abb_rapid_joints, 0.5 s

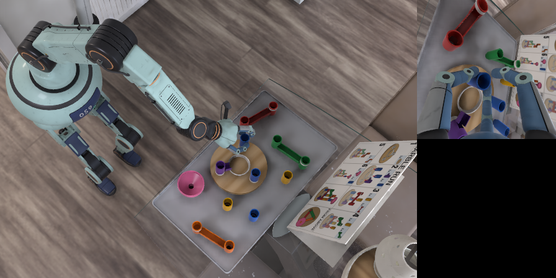R joints -9 39 100 100 28 -73, 597 226 876, 46 56 -69, 89 -28 36, 29, tips 0 -24 147, 16 10 145, -21 14 147. Torso joints 252. Camera 863 -337 2277, -24 31 -92, 79 61 1
MoveAbsJ [-9.4,38.7,99.8,99.7,28.0,-73.3], vmax, fine, tool0;
g_MoveTo 28.9;
Set_thumb [0.0,-24.1,146.7];
Set_index [15.9,9.5,144.7];
Set_middle [-20.6,13.7,146.6];
Set_torso [252.1];

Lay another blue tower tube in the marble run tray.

MoveAbsJ [-14.9,39.3,93.9,93.9,23.4,-62.3], vmax, fine, tool0;
g_MoveTo 14.5;
Set_thumb [0.0,-20.1,144.7];
Set_index [16.0,9.7,144.7];
Set_middle [-17.6,7.7,144.5];
